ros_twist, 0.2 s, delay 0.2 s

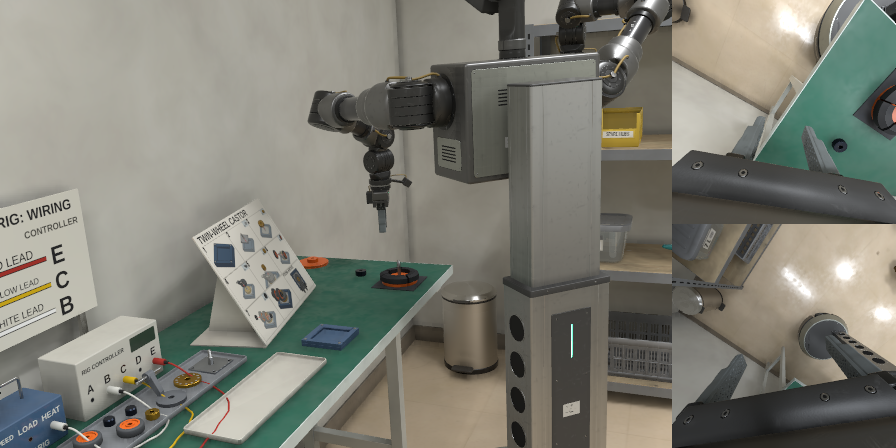R 424 -448 443, 0 0 -100, -99 -16 0, 110. L 548 160 110, 0 0 -100, -91 42 0, 52. Base. Camera -1406 920 631, 93 -29 -23, -31 -95 -8

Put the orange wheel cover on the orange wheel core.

right_twist: {linear: {x: 0.000, y: 0.000, z: 0.000}, angular: {x: 0.00, y: 0.00, z: 0.00}}
right_gripper: {position: 0.110}
left_twist: {linear: {x: 0.084, y: 0.225, z: 0.003}, angular: {x: 0.00, y: 0.00, z: 0.18}}
left_gripper: {position: 0.052}
cmd_vel: {linear: {x: 0.000, y: 0.000}, angular: {z: 0.00}}
